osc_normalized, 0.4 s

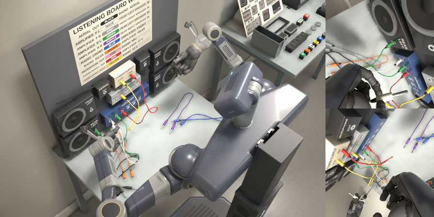R 460 -106 440, 4 100 -6, 20 -7 -98, 12, tips 17 27 107, 17 66 108, 6 43 74, -10 40 66, -21 39 60. L 482 199 273, 28 -93 -22, -30 -30 90, 2, tips 17 -34 106, 20 -56 109, 7 -46 62, -10 -43 56, -22 -42 51. Base. Camera -272 718 1571, 42 -45 -79, -71 -70 2

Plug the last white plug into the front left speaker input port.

[0.000, 0.000, 0.000, 0.000, 0.000, 0.000, 0.75, 0.000, 0.000, 0.000, 0.000, 0.000, 0.000, 0.000, 0.000, 0.000, 0.000, 0.000, 0.000, 0.000, 0.000, 0.000, 0.291, 0.000, -0.011, -0.012, 0.258, 0.382, 1.00, 0.000, 0.000, 0.000, 0.000, 0.000, 0.000, 0.000, 0.000, 0.000, 0.000, 0.000, 0.000, 0.000, 0.000, 0.000, 0.000, 0.000, 0.000]
